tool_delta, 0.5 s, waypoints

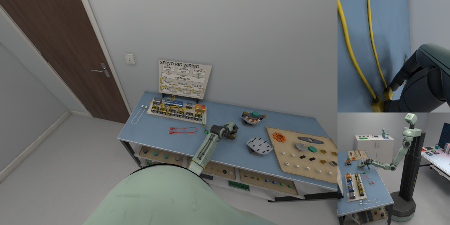R 489 761 421, 70 67 -23, 35 -4 94, 9, tips 19 36 149, 21 76 150, 8 52 90, -14 48 80. Base. Head -8 50. Camera 778, 0 76 65, 100 0 0

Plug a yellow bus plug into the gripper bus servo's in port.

R507499493500500500501t501500500i500500500m500500500r500500500 B500500500 E501500
